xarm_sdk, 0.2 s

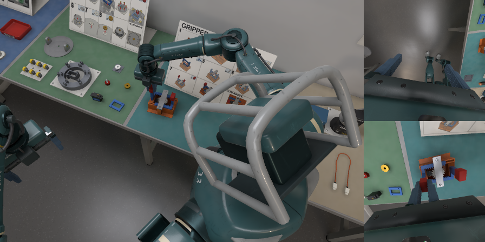R 563 -176 118, 1 -4 -100, -88 -48 1, 16. L 444 301 387, -1 0 -100, 1 -100 0, 110. Base. Camera 40 243 1040, 31 -38 -87, -72 -69 4
right.set_servo_cartesian([563.0, -175.6, 117.8, 179.5, -2.3, -61.4])
right.set_gripper_position(124)
left.set_servo_cartesian([444.3, 301.4, 386.6, -180.0, 0.5, 0.6])
left.set_gripper_position(850)
base.move(0.0, 0.0, 0.0)

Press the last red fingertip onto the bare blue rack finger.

right.set_servo_cartesian([563.6, -176.1, 114.6, 179.9, 0.0, -61.5])
right.set_gripper_position(3)
left.set_servo_cartesian([444.4, 301.6, 386.5, -180.0, 0.5, 0.6])
base.move(0.0, 0.1, 0.0)
